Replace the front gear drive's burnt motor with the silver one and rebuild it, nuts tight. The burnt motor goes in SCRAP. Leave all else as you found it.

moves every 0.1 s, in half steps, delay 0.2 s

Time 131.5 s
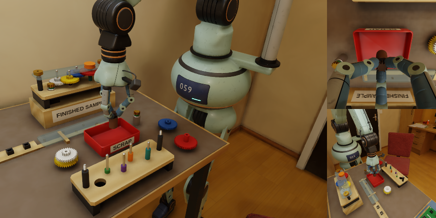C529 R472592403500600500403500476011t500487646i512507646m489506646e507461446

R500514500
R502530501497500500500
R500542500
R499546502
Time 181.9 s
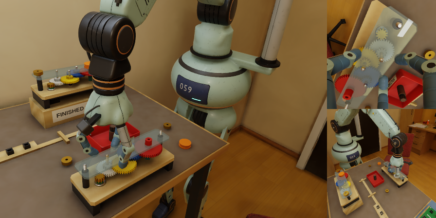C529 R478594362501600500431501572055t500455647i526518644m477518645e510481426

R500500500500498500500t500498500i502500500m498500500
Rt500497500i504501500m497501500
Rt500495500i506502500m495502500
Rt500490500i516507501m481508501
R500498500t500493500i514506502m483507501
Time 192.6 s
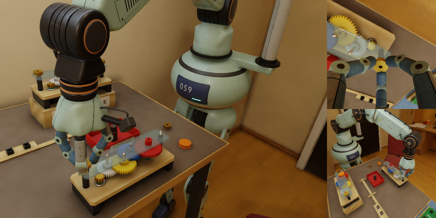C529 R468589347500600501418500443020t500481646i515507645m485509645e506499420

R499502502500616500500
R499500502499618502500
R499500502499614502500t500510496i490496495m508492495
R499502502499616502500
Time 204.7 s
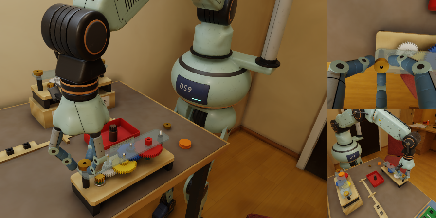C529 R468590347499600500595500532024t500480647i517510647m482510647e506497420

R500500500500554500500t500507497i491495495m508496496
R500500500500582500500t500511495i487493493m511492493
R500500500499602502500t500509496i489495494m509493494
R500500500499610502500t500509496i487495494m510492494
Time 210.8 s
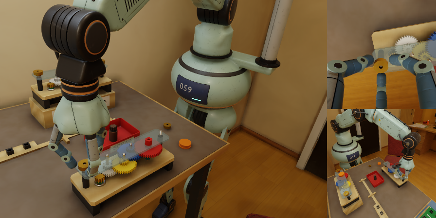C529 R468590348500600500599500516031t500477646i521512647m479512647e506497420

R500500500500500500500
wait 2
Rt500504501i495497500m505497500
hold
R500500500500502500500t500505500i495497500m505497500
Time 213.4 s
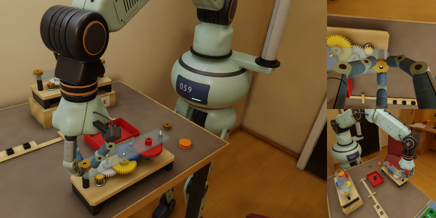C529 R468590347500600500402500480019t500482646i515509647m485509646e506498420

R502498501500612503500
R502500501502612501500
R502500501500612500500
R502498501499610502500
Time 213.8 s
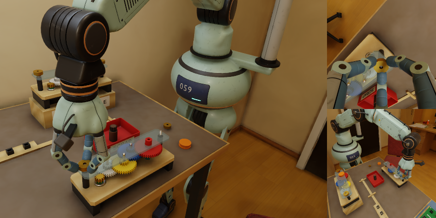C529 R468590347499600500420499560020t500482646i515509646m485509646e506497420

R502498501499612502500
R501500498500612500500
R501498498500604500500
R500498500500564500500
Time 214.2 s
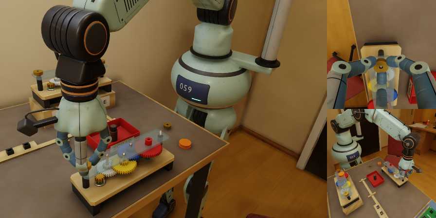C529 R468590348500600500490500600020t500482646i515509646m485509646e506497420

R501500498500524500500
Rt500509496i487495494m510491494
Rt500508497i488496495m509491495
Rt500506498i490496496m507493496
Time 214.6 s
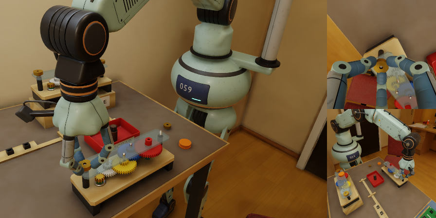C529 R468590348500600500530500595020t500482646i515509646m485509646e506498420

R500498500500498500500t500502499i497498499m503498499
R501498498500494500500t500499500i501500500m499501500
R501500498500472500500t500497500i503501500m498501500
R501500498500444500500t500496499i503502499m497502499
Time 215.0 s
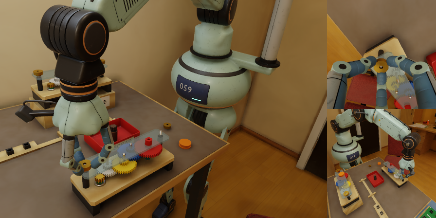C529 R468590348500600500529500596021t500481647i516509647m484510647e506498420

R500500500500418500500
R500500500500400500500t500498500i502501500m498501500
R500500500501394498500
R502500501501392498500m499500500
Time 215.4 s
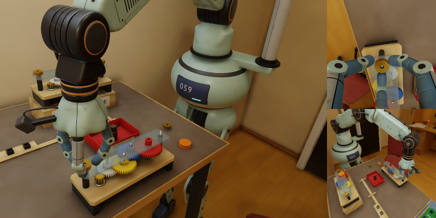C529 R468590347500600500481500598028t500477646i519511646m481511646e506498420

R500500500500390500500m499500500
R500500500498390499500
R500500500501390498500
R499500502501392498500
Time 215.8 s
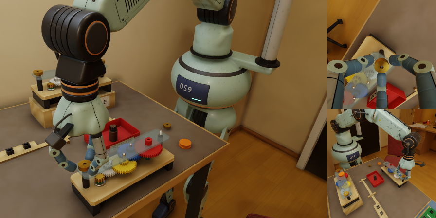C529 R468590347499600500416499553030t500477646i520512647m480512646e506497420

R500500500501392498500
R500500500500392500500
R500500500498390499500
R500500500501392498500
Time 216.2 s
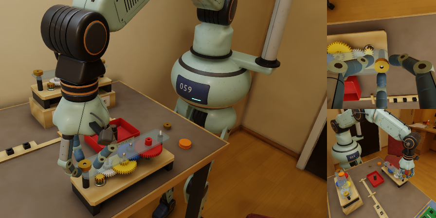C529 R468590347500600500403500474030t500477646i520512647m480512646e506498420

R500500500501390498500
R500500500501390498500
R500500500500390500500
R500500500500390500500
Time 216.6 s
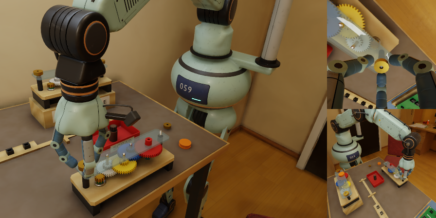C529 R468590347500600500453500412030t500477646i520512647m480512646e506498420

R500500500501390498500
R500500500501390498500
R500500500500392500500
R500500500500392500500
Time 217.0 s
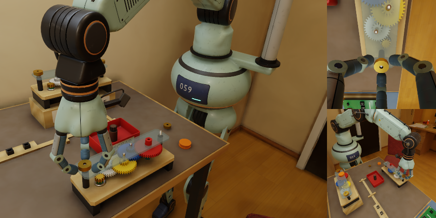C529 R468590348500600501533501406030t500477646i520512647m480512646e506498420

R500500500501392498500
R500500500501390498500
R500500500498390499500
R500500500498398499500
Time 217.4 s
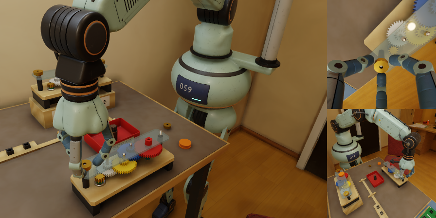C529 R468590348500600501591500459030t500477646i520512647m480512646e506498420

R500500500500436500500
hold
R500500500500496500500
hold
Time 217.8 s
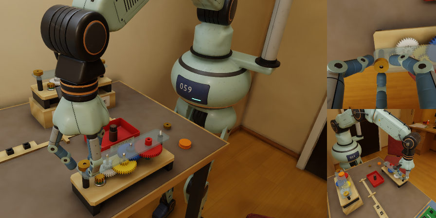C529 R468590347500600500599500517030t500477646i520512647m480512646e506498420

hold
R500500500500502500500t500505500i495497500m504498500
hold
Rt500505500i495497500m504498500
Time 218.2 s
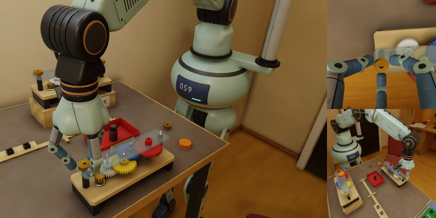C529 R468590347500600500598500518030t500477646i520512647m480512646e506497420

R499500502500506500500t500499500i495497500m504498500
R499500502500528500500t500503499i495497498m503498499
R500500500500554500500t500509496i488493493m510494494
R500502500502580501500t500515493i482490489m517489490
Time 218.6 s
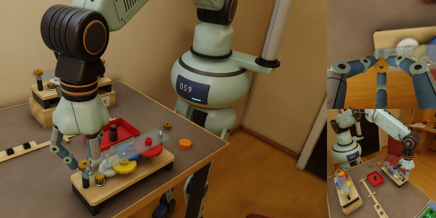C529 R468590348500600500599500513023t500480647i516509648m483510647e506497420

R500500500502600501500t500516492i481490488m518488489
R500500500499610502500t500515493i481491489
R500500500499610502500
R500498500500610500500m516488490
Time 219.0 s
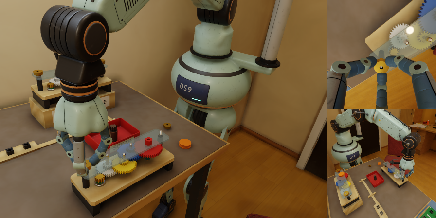C529 R468590348500600501588500452019t500482646i515507646m485510646e506498420

R500500500500610500500i481492489
R500500500499610502500
R500498500499610502500
R500500500500610500500
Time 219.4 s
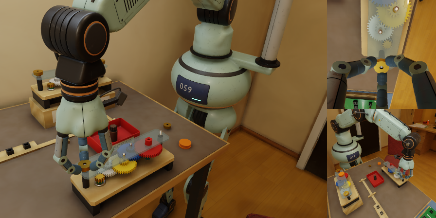C529 R468590348500600500524500403019t500482646i515507646m485510646e506497420

R497500500500608500500
R499498502500608500500i480493489m516486489
R499500502500608500500
R499500502499610502500
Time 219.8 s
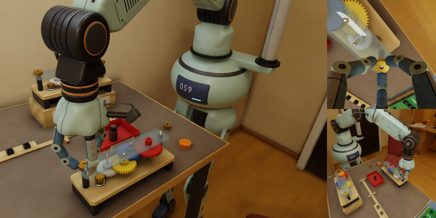C529 R468590348500600500445500416019t500482646i515507646m485510646e506498420

R499498502500608503500
R499500502500610500500
R499500502500610500500
R500498503500610500500
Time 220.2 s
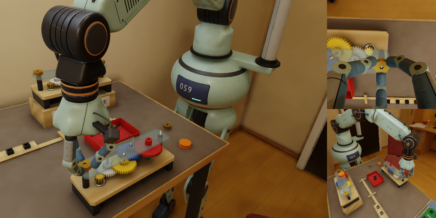C529 R468590347500600500401500483019t500482646i514509646m484508646e506497420

R500500503502610501500t500514493i482490489m518490490
R500500503502610501500
R500498503499610502500
R500500503499610502500
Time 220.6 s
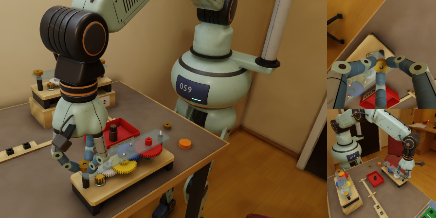C529 R468590347500600500421500561019t500482646i514509646m484508646e506498420

R500500503500610500500
R502500501502610501500
R502498501502602501500i479496489m514486490
R502498501500564500500
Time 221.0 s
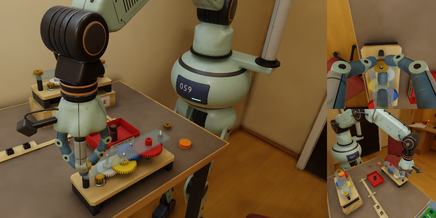C529 R468590348500600500491500600019t500482646i516505646m486511646e506497420

R502498501500524500500i477499489m512483490
hold
Ri477500490m512482490
Rt500511495i484496492m511490493
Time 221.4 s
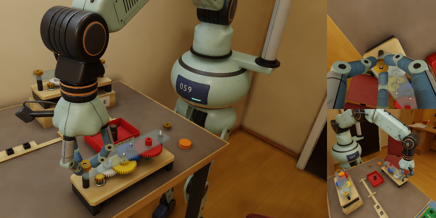C529 R468591348500600500529500596018t500483646i516504646m487512646e506498420

Rt500504499i494500498m503495498
Rt500499500i501500500m499501500
Rt500497500i502502500m497501500
R500498500t500495500i504503500m496502500
R500484500t500494500i504507500m494501500
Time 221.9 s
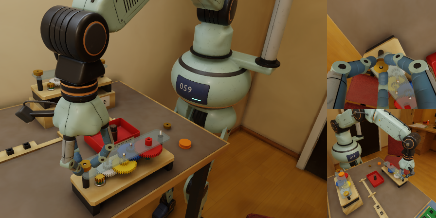C529 R468590348500600500529500596021t500481646i517504646m486512646e506497420

R503468505500494500500t500496500i504507500
R518466531500462500500i502505500m496499501
R533476557500428500500i500503500
R543486573500408500500
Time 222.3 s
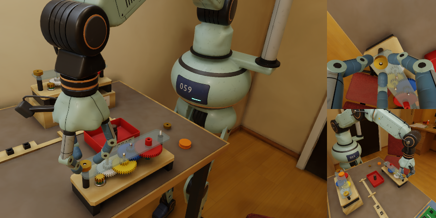C529 R468587348500600500527500596032t500475646i522510646m481513646e507495421

R544496577501402498500
R545500580501400498500
R545500580501400498500
R545500580501398498500
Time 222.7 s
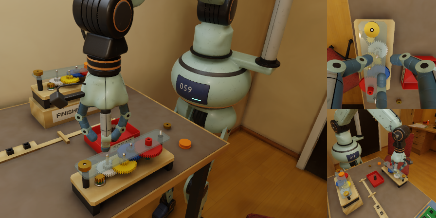C529 R476584362499600500466500594034t500475646i522512646m478513647e511476429

R545500580501398498500
R544500577501402498500
R543500576503402500500
R543502576503400500500
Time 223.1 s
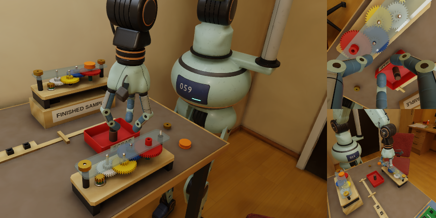C529 R486584380499600499410500544034t500475646i522513646m478513647e516463438

R543508579503400497500
R543522579503402497500
R543538579501400498500
R544554577501400498500
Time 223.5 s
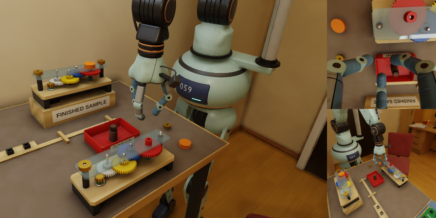C529 R495584397499600499404499472034t500475646i522513646m478513647e521454447

R543564576503402500500
R543566573500404500500
R540562571501410498500
R531548556501430498500
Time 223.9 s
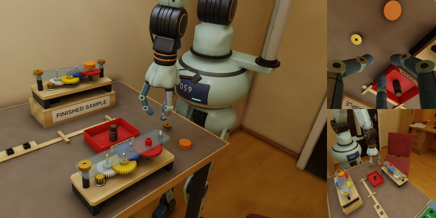C529 R505595414500600500449500414034t500475646i522513646m478513647e521453447

R521532534500454500500
R510514516500478500500
R502504504
hold
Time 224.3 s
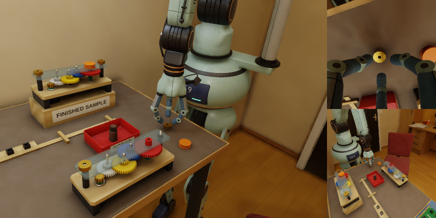C529 R512606426500600500500500400034t500475646i522513646m478513647e519458443

R500500500
R500502500
R497510500
R496520502
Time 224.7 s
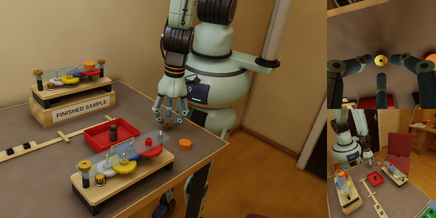C529 R512606426500600500502500400034t500475646i522513646m478513647e519458442

R497526500
R498522499
R500512500
R500504500
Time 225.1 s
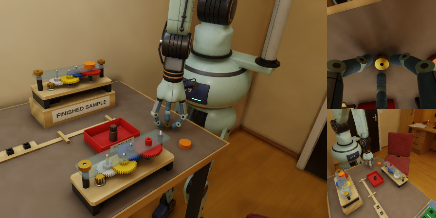C529 R512611426500600500502500400034t500475646i522513646m478513647e517461440

hold
hold
Rt500504500i496498500m505497500
hold
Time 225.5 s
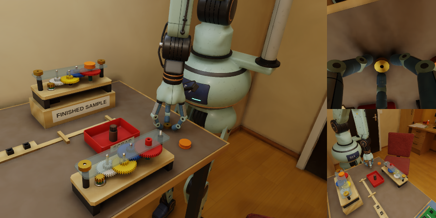C529 R512612426500600500502500400034t500475646i522513646m478513647e516463438

Rt500504500
Rt500504500i496498500m505497499
R500500500498498499500t500504500i496498500m505497499
R500498500t500504500i496498500m502499500
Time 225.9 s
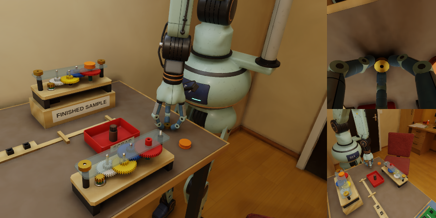C529 R512612426500600500502500400025t500479646i518511646m483510647e516463438

R500486497501498498500t500502499i498498498m503498498
R499470492501490498500t500505497i492495496m509495495
R497454476500460500500t500507496i491494494m511494494
R494448461500428500500i491495496m509495496
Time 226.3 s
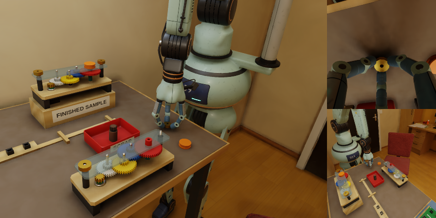C529 R512610426501600500504500400022t500481647i517510647m484509647e517462439

R492448451500412500500i490495496m509495496
R490448447498408499500t500508497i489494495m511494495
R490448444498404499500t500509496i488493494m512493494
R490452447500406500500i487493493m513493493
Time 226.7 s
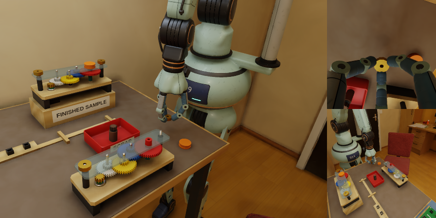C529 R510599417500600500555500417020t500482646i516509646m485509646e521455445

R490454447500406500500
R491454445500404500500
R491462445500404500500t500510496
R490472447498406499500
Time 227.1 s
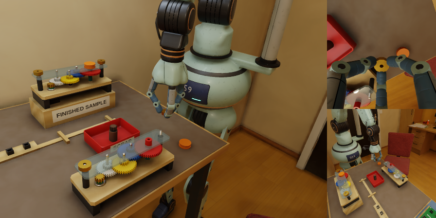C529 R508588405501600500596499473020t500482646i516509646m486508646e525451448

R490478447498406499500
R491482445498404499500
R492484448500408500500
R491488453500416500500
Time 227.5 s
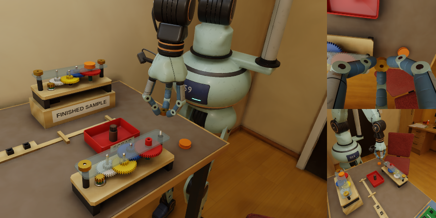C529 R506582394501600500590499543020t500482646i516509646m486508646e526452447

R494492464497436500500
R497494476497458500500
R498496490500480500500
R498498496500494500500t500508497i490494495m510494495
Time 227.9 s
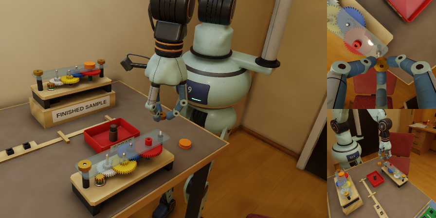C529 R505580384501600500554500584020t500482646i516509646m486508646e525455443

Rt500506497i492495496m508495496
R500500500
R502502501
R503512500497500503500
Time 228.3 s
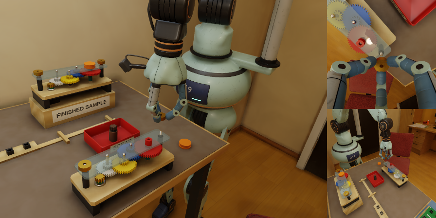C529 R504579384501600500550500587020t500482646i516509646m485508646e525455443

R506524500496500505500
R504532501499500504500
R503534500
R500528500
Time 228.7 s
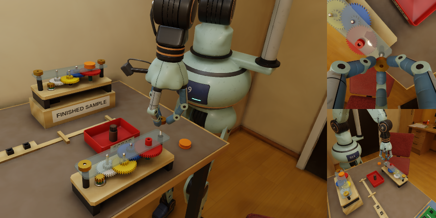C529 R505583384499600499550502587020t500481646i516509646m485508646e525456442

R500518500
R500514500
R500514500
R500514500500500500500t500509497i489495496m509495496
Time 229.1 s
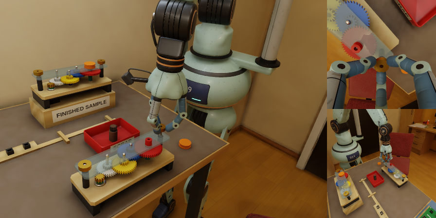C529 R505588383498600499550502587020t500481646i516509646m486508646e525459439

Rt500510496i488494495m510495496
Rt500511496i487493494m511495495
Rm511496495
R500506503500504500500
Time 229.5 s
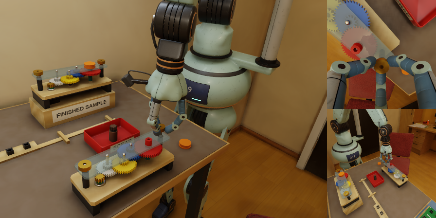C529 R505589383498600498550503587019t500482646i517509646m486507645e524459438

R502506501500528500500
R500506500501556498500
R500506500501586498500
R498506499500606500500
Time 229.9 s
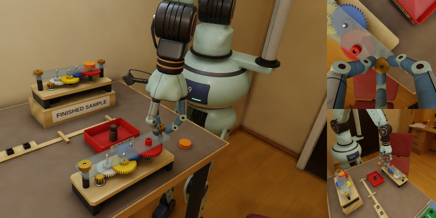C529 R505589383498600498562503579019t500482646i517509646m487507645e525459438

R498500499502614501500i486491493
R497500500501614498500
R497500500500616500500
R497500500500616500500
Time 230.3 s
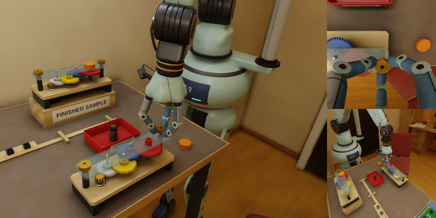C529 R505589383498600501599502513019t500483646i517510646m486508646e524460437

R497500500500616500500
R497500500500616500500
R497500500500616500500
R497500500500614500500
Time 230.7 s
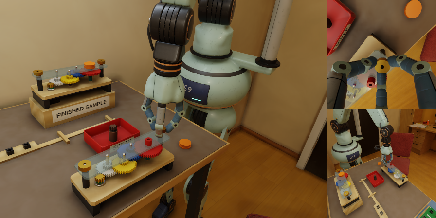C529 R505589383500600502573501432019t500483646i517510646m486508646e523461437

R497500500500616500500
R499500502500616500500
R499500502500614500500m511496495
R499500502500616500500
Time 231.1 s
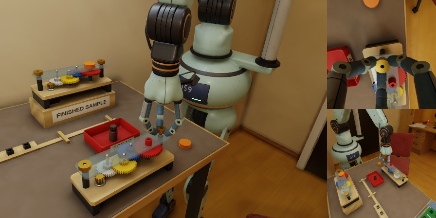C529 R504590384502600501495501400019t500483646i517510646m487508645e523461437

R499500502502616501500
R500500500502614501500
R500500500500614503500
R500500500500614503500
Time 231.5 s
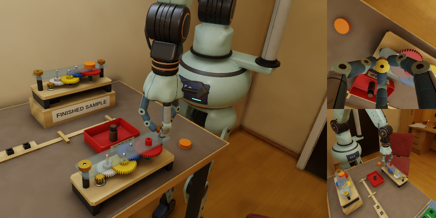C529 R505589384502600500421502439019t500482646i517509646m487508646e523461437

R500500500502616501500
R500500500502616501500t501510495i485493492m510496495
R498500499502616501500
R498500499502616501500
